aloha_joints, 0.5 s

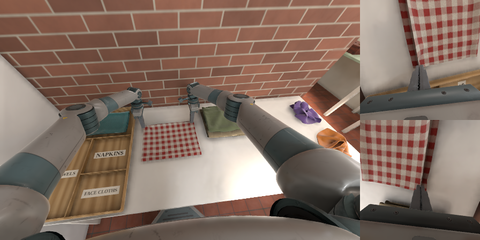R joints 67 10 -87 36 82 -79 -64, 720 -163 833, -17 1 -99, 99 0 -17, 2. L joints 68 14 -93 41 87 -77 -62, 712 190 833, -17 0 -99, -99 0 17, 2. Torso joints 859. Base. Head -7 51. Camera 133 -9 1579, 63 -7 -78, -11 -99 0
[1.193, 0.249, -1.623, 0.720, 1.511, -1.348, -1.086, 0.02, 1.166, 0.177, -1.521, 0.631, 1.430, -1.382, -1.113, 0.02, 0.859, 0.000, 0.000, 0.000, -0.114, 0.884]

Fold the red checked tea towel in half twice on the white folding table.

[1.192, 0.262, -1.631, 0.854, 1.485, -1.352, -1.007, 0.01, 1.156, 0.345, -1.549, 0.927, 1.429, -1.381, -0.935, 0.04, 0.857, 0.022, 0.000, 0.039, -0.114, 0.884]
